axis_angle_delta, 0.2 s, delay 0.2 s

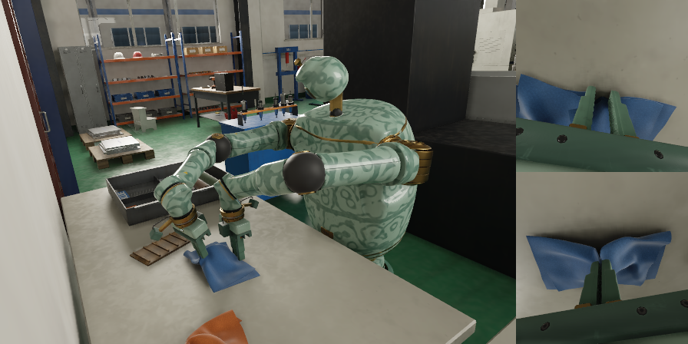R 577 -53 59, -28 -7 -96, 23 -97 0, 2. L 467 -47 14, -3 3 -100, -2 100 3, 20. Base. Camera 849 753 570, -48 -82 -32, -85 52 -7

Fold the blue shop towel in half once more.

right position: 0.0 0.0 0.0; gripper: 0.0
left position: 0.0 0.3 -0.3; rotation: 1.00 -0.08 0.00 0.6; gripper: 2.0
base: 0.0 0.0 0.0
